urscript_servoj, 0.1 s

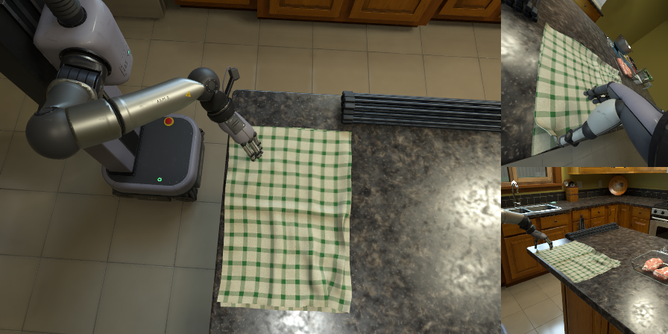R joints 161 46 25 120 -94 -67 97, 481 -234 960, 5 3 -100, 76 -65 1, 81, tips 13 -9 103, 18 87 105, 3 88 105, -10 88 102. Torso joints 659. Camera 519 -581 1767, -2 32 -95, 100 7 0
servoj([2.8017, 0.7975, 0.4418, 2.0867, -1.6357, -1.1634, 1.6993])
rq_move(0)
set_thumb([0.013, -0.009, 0.103])
set_index([0.018, 0.087, 0.105])
set_middle([0.003, 0.088, 0.105])
set_ring([-0.010, 0.088, 0.102])
set_torso([0.659])

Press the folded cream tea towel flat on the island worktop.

servoj([2.7757, 0.7246, 0.5036, 2.2006, -1.6269, -1.1768, 1.8734])
set_thumb([0.012, -0.009, 0.103])
set_index([0.018, 0.088, 0.105])
set_middle([0.003, 0.087, 0.105])
